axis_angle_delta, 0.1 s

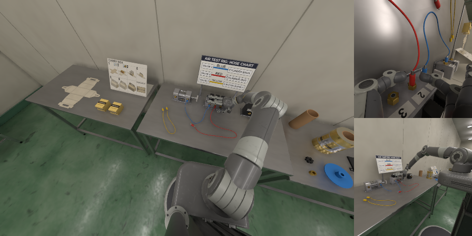R 736 -33 49, 5 70 -71, 7 71 70, 27, tips 0 -26 158, 30 125 156, 0 24 160, -30 125 157. Base. Camera 10 170 889, 55 11 -83, 19 -98 0

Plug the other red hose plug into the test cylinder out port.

position: -0.3 -0.6 0.9; rotation: 0.00 0.01 1.00 0.5; gripper: 2.6; thumb: 0.0 0.0 0.0; index: 0.0 0.0 -0.1; middle: 0.0 -0.1 0.0; ring: 0.0 0.0 0.0
base: 0.0 0.0 0.0
